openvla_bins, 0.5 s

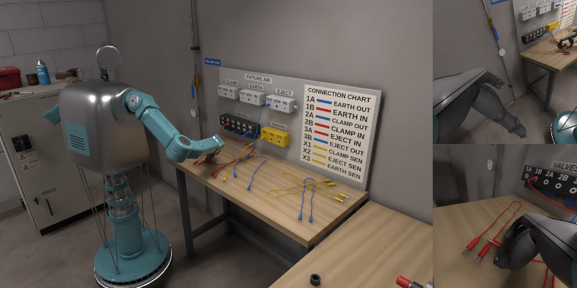R -52 93 1685, -40 75 53, 36 -40 84, 11, tips 18 28 106, 18 65 108, 6 43 74. L -672 -220 1953, 27 96 3, -86 25 -43, 96, tips 15 12 123, 21 -106 124, 4 -106 125. Base. Camera 790, -6 -91 -41

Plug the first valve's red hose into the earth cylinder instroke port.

123 142 137 127 128 126 29 128 128 128 128 128 128 128 128 128 128 128 128 128 128 128 255 128 128 128 128 128 128 128 128 128 128 128 128
